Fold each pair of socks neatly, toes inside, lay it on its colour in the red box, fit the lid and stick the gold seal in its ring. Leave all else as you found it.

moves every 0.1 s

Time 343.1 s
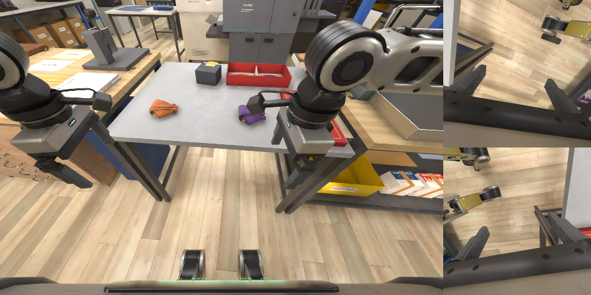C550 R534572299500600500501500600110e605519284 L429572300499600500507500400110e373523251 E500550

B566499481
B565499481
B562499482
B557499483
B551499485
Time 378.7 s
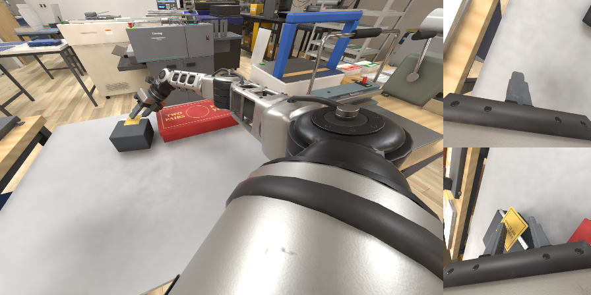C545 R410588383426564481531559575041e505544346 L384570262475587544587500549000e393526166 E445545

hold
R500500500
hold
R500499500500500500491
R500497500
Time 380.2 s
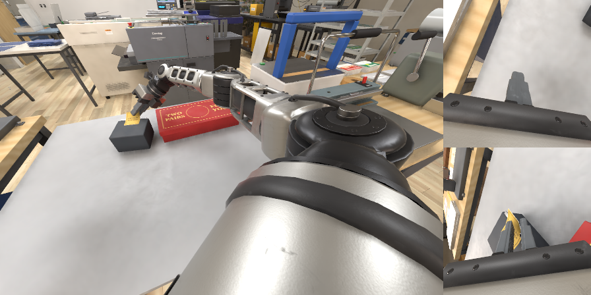C545 R410585384425564481531559575013e505543346 L384570262475587544587500549000e393526166 E445545

R500500500
hold
hold
R500499500
R500493500
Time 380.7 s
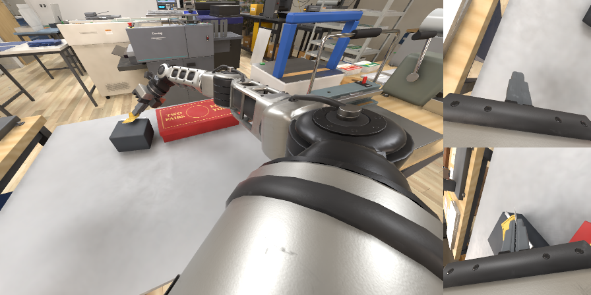C545 R410584384425564481531559575000e506543347 L384570262475587544587500549000e393526166 E445545

R500485500
R500477500
R499473498499500500500 L500500502500500500514
R496472492498504501500e513484505 L497501510501502501508
R493475485498508502500e522486507 L494503521502505502517
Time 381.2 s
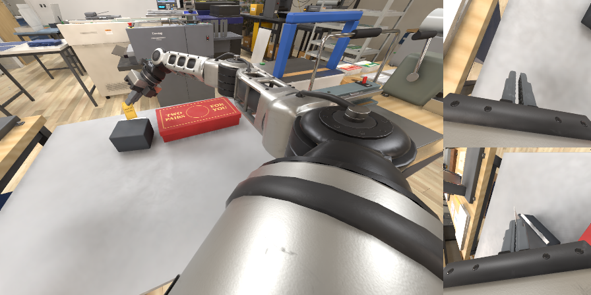C545 R409571381424563484534560572000e509537348 L383570265475586545588501547006e393526168 E445545

R491485477496513504500e525492508 L492504534502507502500
R488494471495516505500 L489504543503509503514
R487498468494517505500 L488505546503510503500
R486498467494517506500 L488505544503510503511
R489498472495515505500e502471499 L490503538503508503500
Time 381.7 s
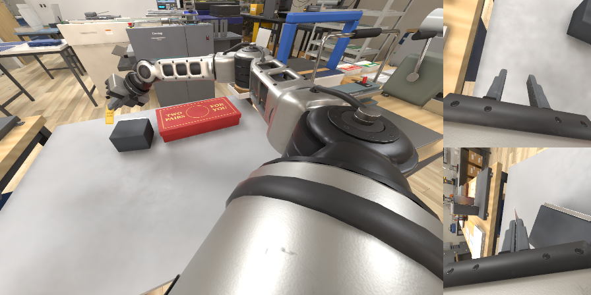C545 R402568366416554503547569555000e519531351 L377573288480583553595503531039e390529185 E445545

R492499478496512504500e494472498 L492502531503506503500
R493499481496510503500e494485498 L493502527503505502500
R493501479495510503500e494500499 L493502527503506502511
R491500478496512503500e494515500 L492503530503507502500
R491499478496513504500 L491503532503507503511
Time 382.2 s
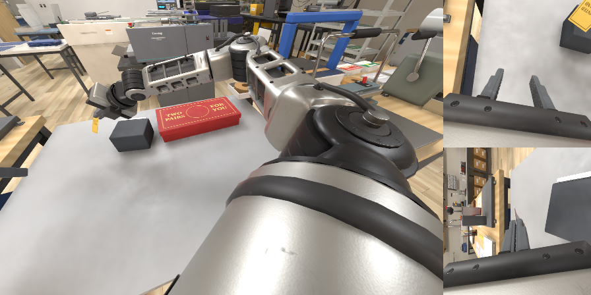C545 R398568354415550517552576539000e516526350 L373574304484579559598505520060e391532199 E445545

R490498476496515505500 L490503537503507503500
R489498472495517505500 L489505542503508503500
R491498479496513504500 L492504531502507502500
R496498492 L497501513
L500499502501500501500
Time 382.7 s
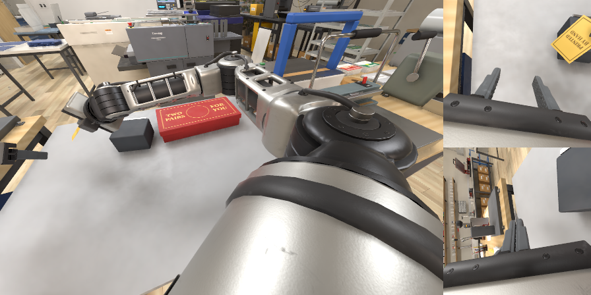C545 R394567344417546531554581524000e509535348 L370576319487577563599508510060e396535215 E445545

hold
hold
hold
hold
L499499500
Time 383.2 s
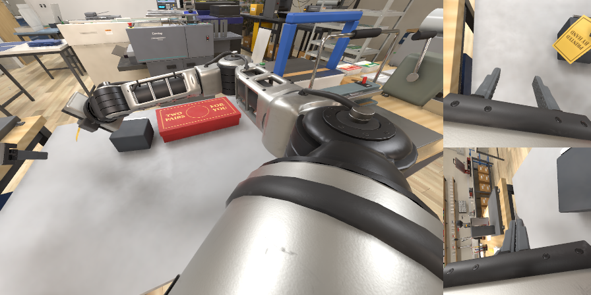C545 R394567344417546531554581524000e509535348 L370576319487576563599509510060e396536214 E445545

hold
L499499500
hold
hold
hold
B501500494
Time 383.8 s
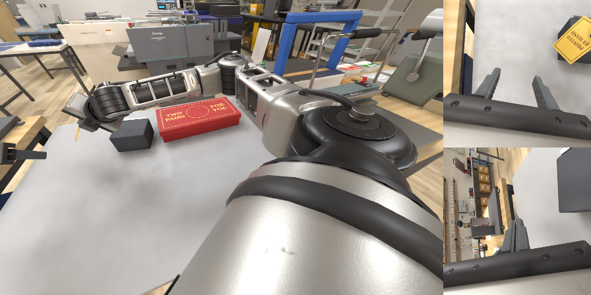C545 R394567344417546531554581524000e509535348 L369576319487576563599509510060e396535214 E445545

B502500481
R500501501 L501500501 B503500464
R501501502 L501500502 B504500450
L501500502 B506500440
R501500501 B507499435
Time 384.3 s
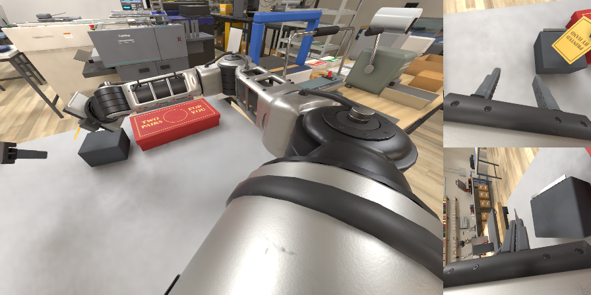C545 R394567345417546531554581524000e506535348 L370576319487576563599509510060e397535212 E445545

B506499434
L501500500 B505500438
B505500448
B504500462
R499500499 B502500477
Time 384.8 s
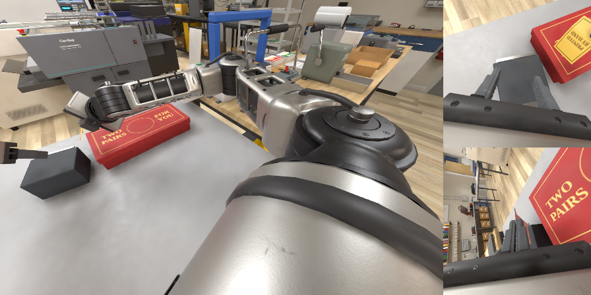C545 R394567345417546530554581524000e508535348 L370576319487576563599509510060e396535213 E445545

L499500499 B501500489
R499499498 L499499498 B505500485
R499500500 L499500499 B511500469
L500501502 B515499452
R501501503 L501501502 B517499444
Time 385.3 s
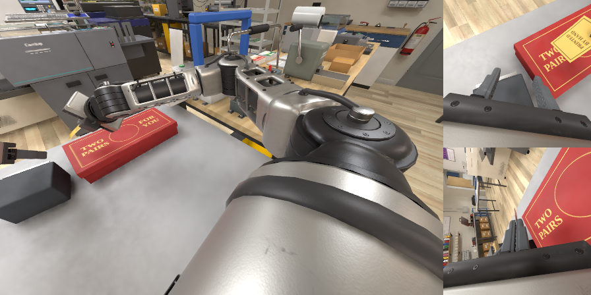C545 R394567345417546531554581524000e507535348 L370576319487576563599509510060e397535211 E445545

B517499446
L500500500 B514500456
B509500473
R500500498 L500499499
R499500498 L499499497
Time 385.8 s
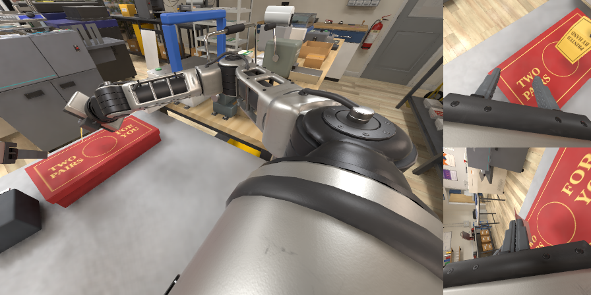C545 R394567344417546530554581524000e509535348 L370576319487576563599509510060e396535215 E445545

hold
hold
R500500500
hold
hold
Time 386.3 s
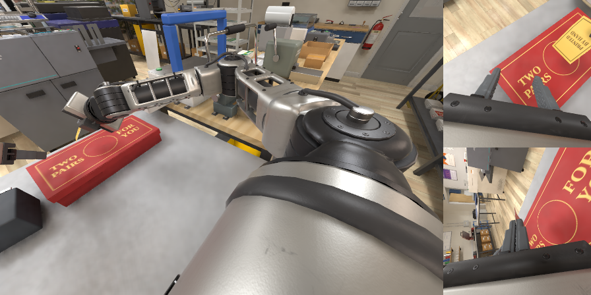C545 R394567344417546531554581524000e509535348 L369576319487576563599509510060e396536214 E445545

hold
E505500
E524502
E555505
E588508
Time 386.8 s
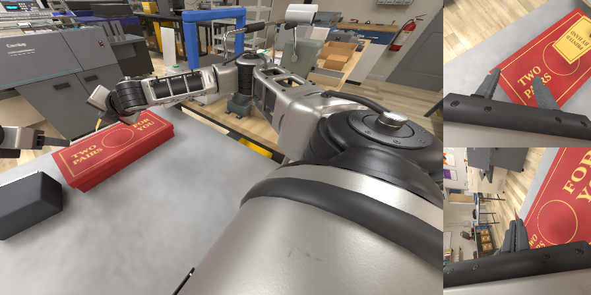C546 R411567358422546542557581517000e525535346 L383576336495576565600509497060e395535229 E453546

E616511
E632512
E633512
E620511
E594509
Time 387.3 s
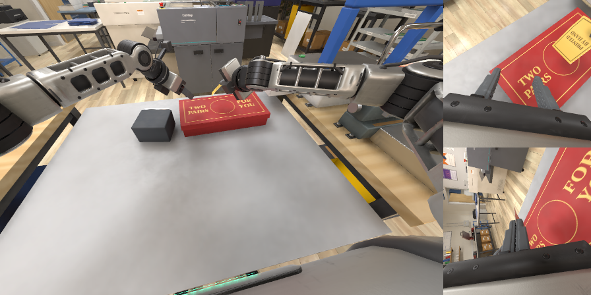C549 R510565386465546581554581478000e592533305 L474574386537576553576509435060e417534295 E492549

E558505
hold
hold
hold
hold
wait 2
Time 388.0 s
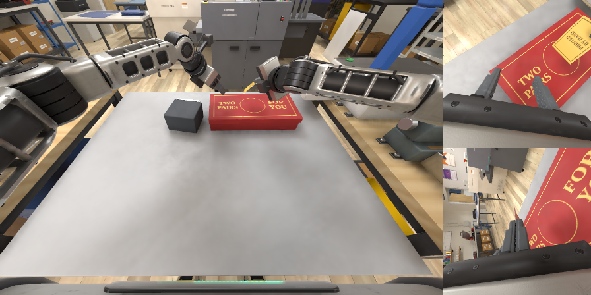C550 R532565383477546586551581470000e602533291 L497574388544576547565509425060e427534307 E500550

R500510500499496498500
R500519500498492496500
R501522499498491496500
R501519499498492497500
R500516499499495498500
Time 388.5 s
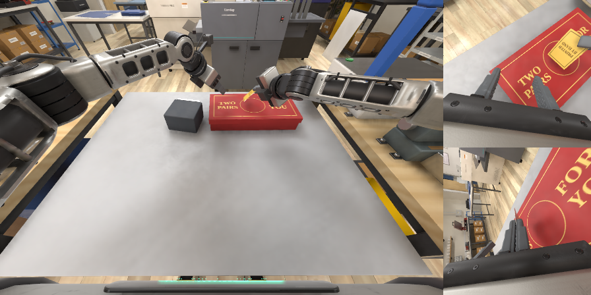C550 R533574383470550581558577474000e602534290 L497574388544576547565509425060e427534307 E500550

R500512500
R504511499
R507511497 L503501500
R507511496 L512504500
R506512497e503503497 L522507499
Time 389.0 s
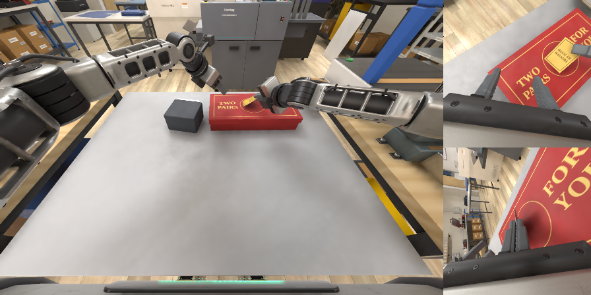C550 R535580382469550581559577475000e604538289 L499575388544576547565509425060e429534307 E500550

R505511499 L529509499500501500500
R504509499 L531509500
R502508499 L532510500
R501506499 L531511499
L526512499
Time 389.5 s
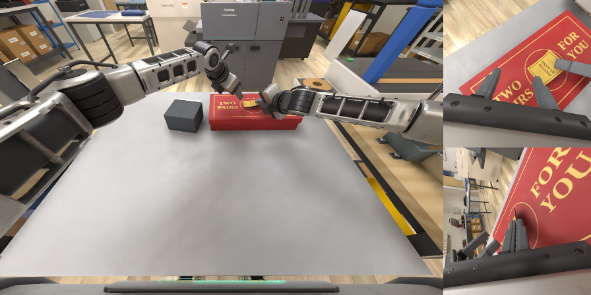C550 R537585381469550581559577475000e604540288 L516580388545576547565508424060e443537308 E500550

L521513500
L513515501
L505514500
L501508500
R500500500499500500514
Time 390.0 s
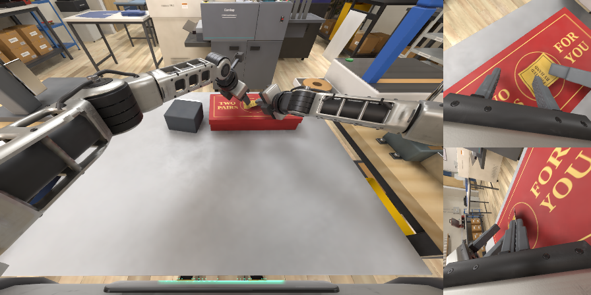C550 R537585381469550581559577475000e604540288 L522586388545576547565508424060e450540308 E500550

R499500501499500500509
R498498501500500500514
R497497501
R498497501
R502498501
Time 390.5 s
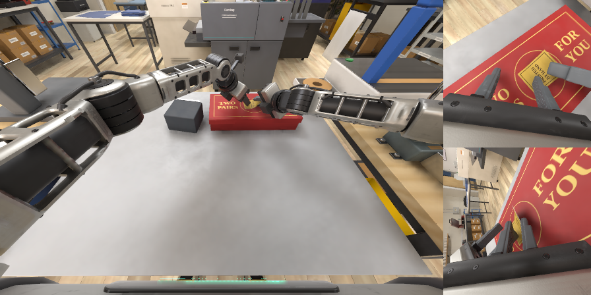C550 R536584381469550581559576475015e604540289 L522587388545576547565508424060e450540308 E500550

R506500501
hold
hold
R501500500
hold
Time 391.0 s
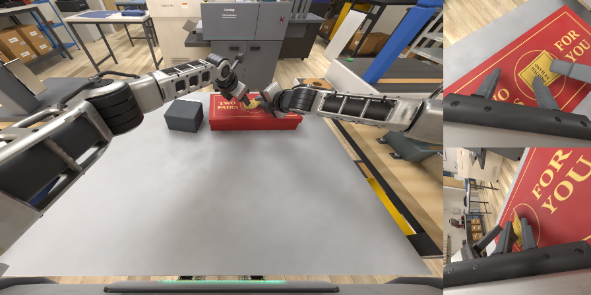C550 R537584381469550581559576475015e605539288 L522587388545576547565508424060e450540308 E500550

hold
R508500501
R518498501
R525492500 L500499501
R527485500e514482488 L501496501
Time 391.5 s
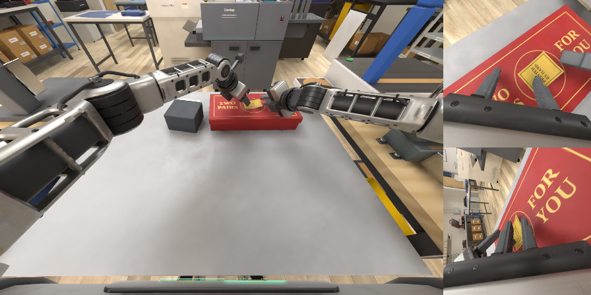C550 R544582381469550581559577475015e608537285 L522587388545576547565508424061e450540308 E500550

R530479499 L502492500
R530477494499499498510 L503490500
R524482479496495490500 L505491500501498500500
R515487464493490481510 L507494499501497500500
R510492453491488476500 L508496499501497499500
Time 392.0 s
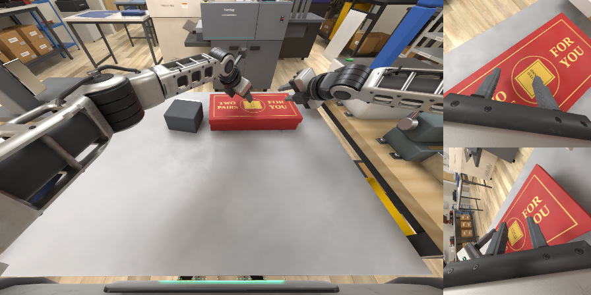C550 R558572373471559576572566476036e616524275 L524583388544576548567509426060e452538308 E500550

R508495448490487474511e510478479 L508497499501496499500e505495500
R508496447489486473500e508481481 L508497499500495499500e507493500
R509495447489486473510e506484483 L509496499500495499500
R509495447489486473500 L509497500501496499500
R509494450490487474503 L508499500501496499500
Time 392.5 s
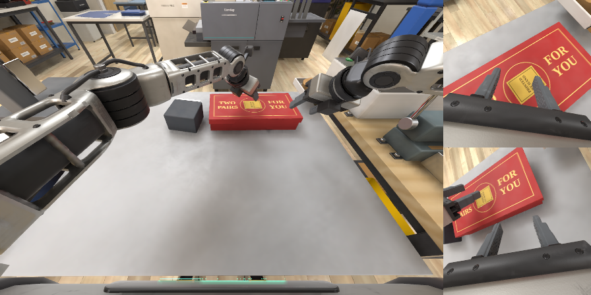C550 R562568344489582557598520490057e621515264 L529581387541574553572508432060e456536308 E500550

R507496464493491481500 L505504500
R505498481496495489500 L504511499500499500500
R502500492 L502516500
L501515500
L501509500
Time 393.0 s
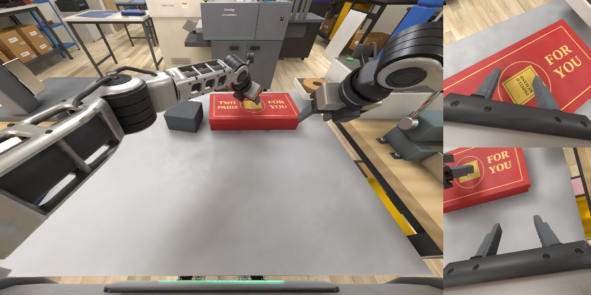C550 R564567333500586550600500499060e622513262 L531586387540574554574508434060e458538307 E500550

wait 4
R500500501
hold
L500502500
hold
hold
L499486500
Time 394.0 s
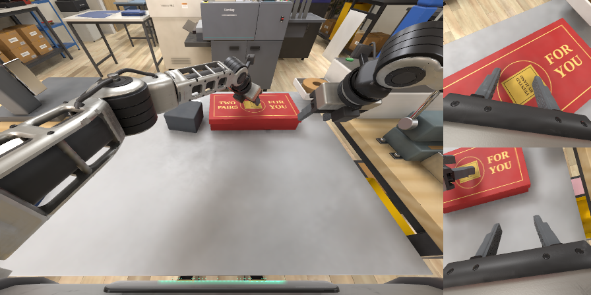C550 R564567333500586550600500499060e621513263 L531586387540574554574508434060e458539307 E500550

L496471498500499501500
L483469491499496500500
R499500500 L468478483498493500500e455480505
L458487478497491500500e447483501
L454494474496490500500e448487497
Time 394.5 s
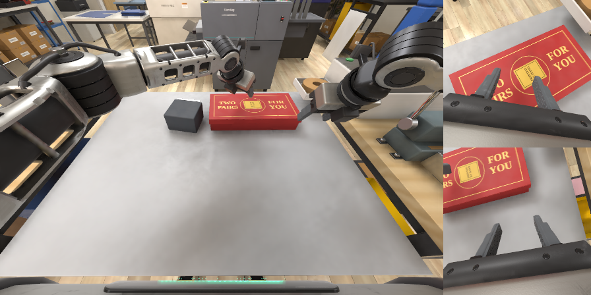C550 R564567333500586550600500499060e621513263 L519574381535575556580507441060e441530309 E500550

L453497472496489500500e450490493
L452496472496489500500e453491490
L452496473496489500500e455494487
L452497473496489500500e459493485
L452497472496489500500
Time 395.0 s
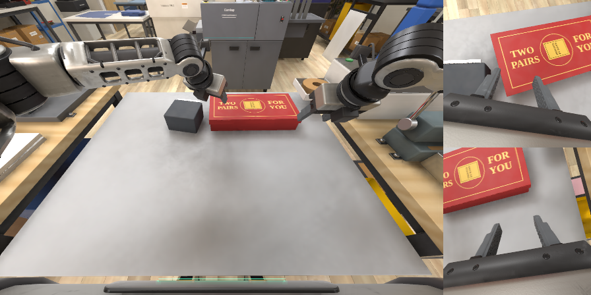C550 R564567333500586550600500499060e621513263 L493572366524579557591503458060e415525303 E500550

L452497472495489500500
L453496472496489500500
L453496472496489500500
L452496472496489500500e467495473
L452497472496489500500e468494470
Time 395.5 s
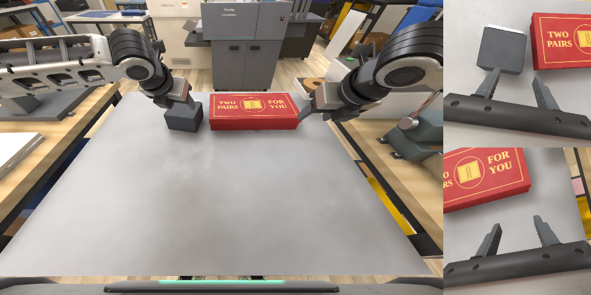C550 R564567333500586550600500499060e621513263 L467569351512582555597501477060e395523290 E500550

L452497472495489500500
L452497472495489500500
L452496472496489500500
L455496473496490501500
L473498483497494501500
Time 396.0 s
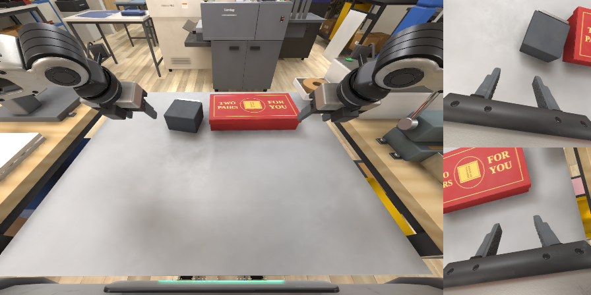C550 R564567333500586550600500499060e621513263 L441567336502586551600500497060e379524270 E500550

L491500494
hold
hold
hold
hold
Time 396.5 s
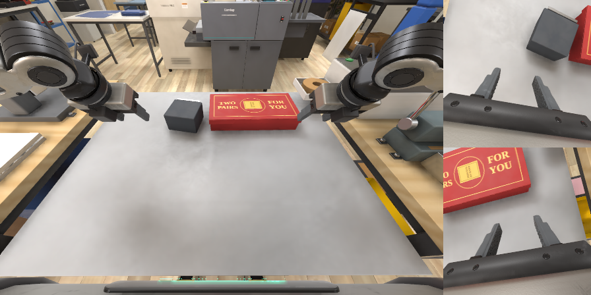C550 R564567333500586550600500499060e621513263 L439567334500587550600500499060e378524269 E500550

hold
hold
hold
hold
hold
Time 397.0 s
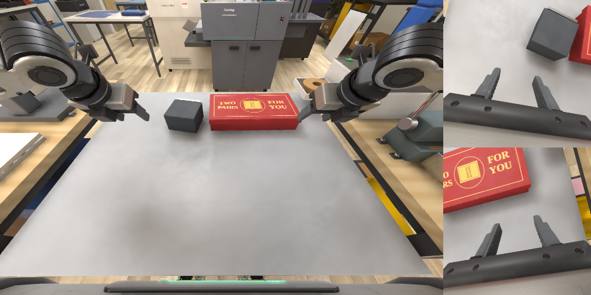C550 R564567333500586550600500499060e621513263 L439567334500587550600500499060e378524269 E500550

done
